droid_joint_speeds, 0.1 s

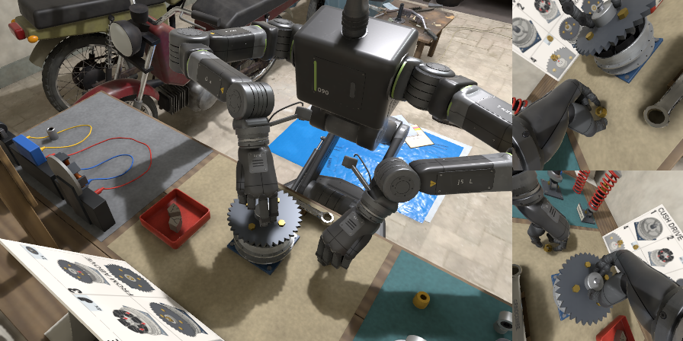R joints 115 14 -89 84 84 -63 30, 575 75 122, 1 0 -100, 72 70 0, 33, tips 15 24 124, 24 72 125, 7 72 125, -10 43 56, -22 42 51. L joints 115 63 -105 118 70 -54 41, 524 223 16, 0 0 -100, -93 37 0, 17, tips 15 -24 124, 15 -70 125, 6 -43 74, -10 -40 66, -21 -39 59. Torso joints 148. Base. Camera 976 347 713, -57 -42 -70, -59 81 0

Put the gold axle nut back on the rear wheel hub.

[0.08, 0.01, -0.04, 0.04, 0.02, 0.03, 0.04, 0.81, 0.000, 0.000, 0.000, 0.000, 0.000, 0.000, 0.000, 0.000, 0.000, 0.000, 0.000, 0.000, 0.000, 0.000, 0.000, 0.09, 0.02, 0.04, 0.04, 0.07, -0.07, -0.02, 0.82, 0.000, 0.000, 0.000, 0.000, 0.000, 0.000, 0.000, 0.000, 0.000, 0.000, 0.000, 0.000, 0.000, 0.000, 0.000, -0.025, 0.000, 0.000, 0.00]
